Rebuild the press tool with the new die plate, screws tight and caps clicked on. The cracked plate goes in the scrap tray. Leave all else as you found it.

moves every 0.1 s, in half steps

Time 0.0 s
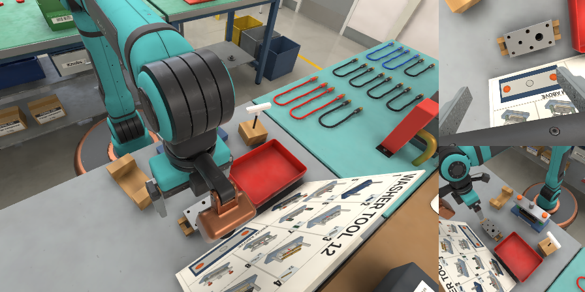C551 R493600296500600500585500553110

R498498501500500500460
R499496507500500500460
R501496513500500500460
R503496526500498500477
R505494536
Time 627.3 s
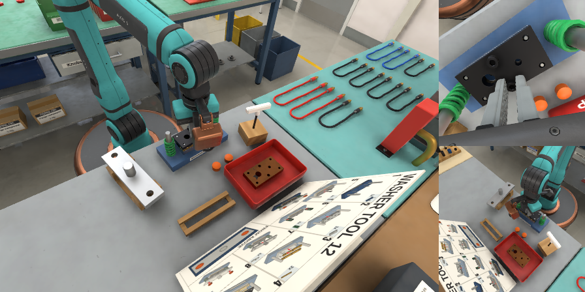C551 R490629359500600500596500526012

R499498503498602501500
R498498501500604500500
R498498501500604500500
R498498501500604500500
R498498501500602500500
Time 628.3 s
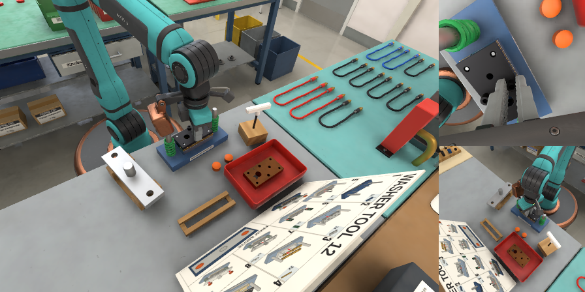C551 R490629359500600499533499406012

R498498501500602500500
R498498501500584500500
R498498501500554500500
hold
hold
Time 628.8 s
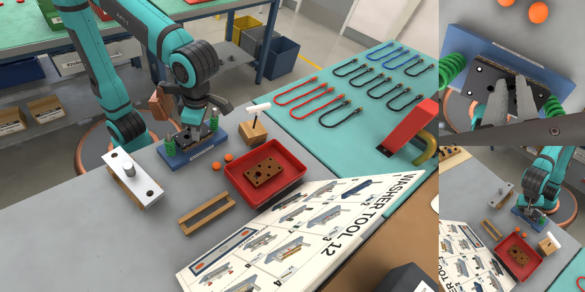C551 R490629359500600499481499402012

hold
hold
R498498501500500500509
hold
hold
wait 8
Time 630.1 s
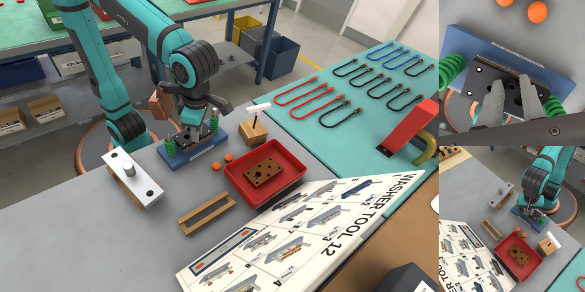C551 R490629359500600500480499402021

R498498501500486500500
R498498501500462500500
R498498501500438500500
R499498503500424500500
R499498503500420500500
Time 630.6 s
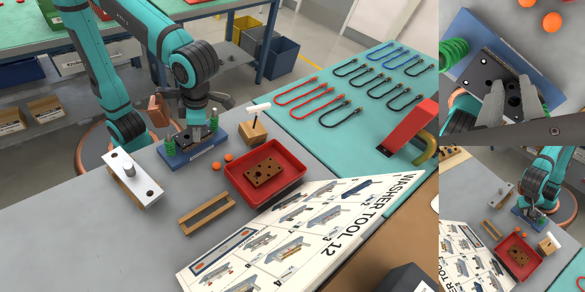C551 R490629359500600500514500401021

R499498503500420500500
R498498501500420500500
R498498501499420498500
R498498501499420498500
R498498501499420498500
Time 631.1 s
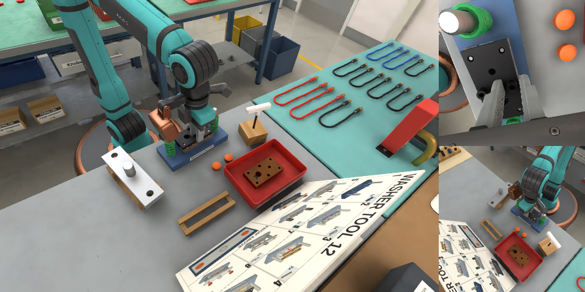C551 R490629359500600500566499425021

R498498501498420501500
R498498501498420501500
R499498503500420500500
R499498503500420500500
R501498502500420500500
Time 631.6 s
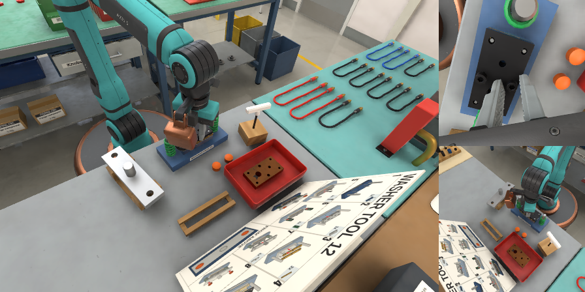C551 R490629359500600500597500474021

R500498500500420500500
R498498501500420500500
R498498501500420500500
R497496502500420500500
R498496501500422500500
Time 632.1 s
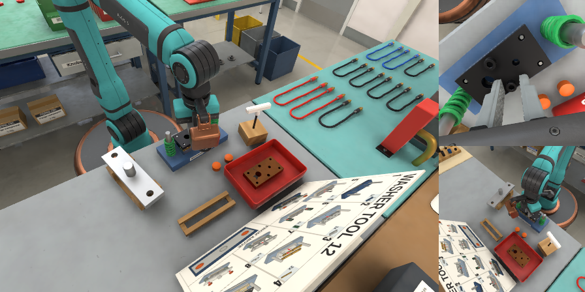C551 R490629359500600500595500532021

R497498499500422500500
R498498501499420498500
R498498501500420500500
R498498501500420500500
R498498501500420500500
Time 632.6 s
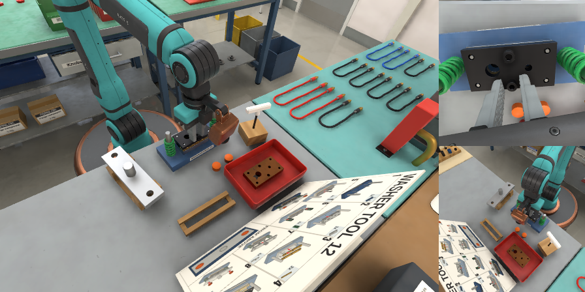C551 R490629359500600500567500575021

R498498501500420500500
R497498502500420500500
R497498502500434500500
R498498501
R499498503502482499500
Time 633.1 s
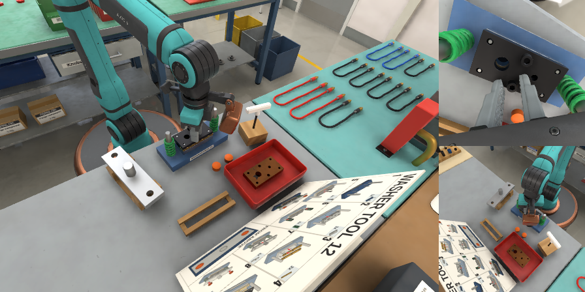C551 R490629359500600500520500598021

hold
hold
R500498500
hold
hold
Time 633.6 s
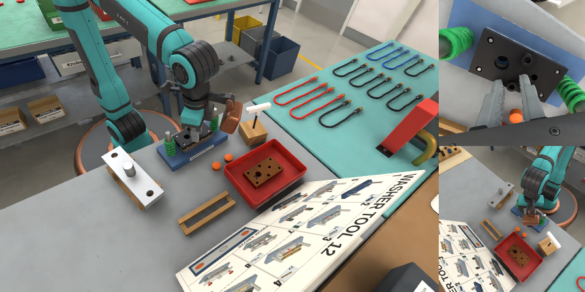C551 R490629359500600501519499598021

R498498501500502500496
hold
R498498501500500500496
hold
R498498501500500500496
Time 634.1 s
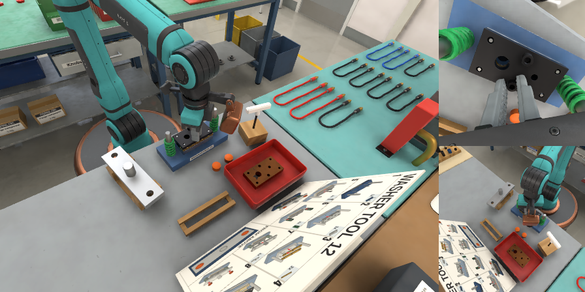C551 R490629359500600501519499598013

hold
R498498501498500501497
hold
R498498501499500498497
R498498501499500498500
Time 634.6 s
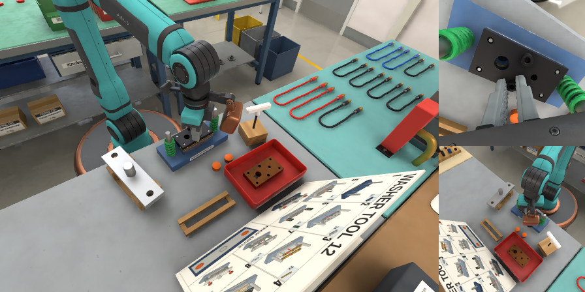C551 R490629359500600500520500598012

hold
hold
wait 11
R498498501500518500500
R498498501500550500500
R498498501500580500500
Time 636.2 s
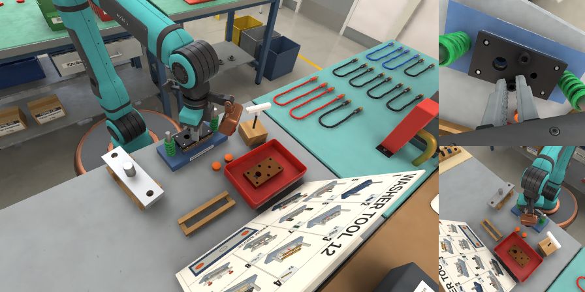C551 R490629359501600500534500594012

R498498501500598500500
R498498501500602500500
R498498501500604500500
R498498501500602500500
R498498501500604500500
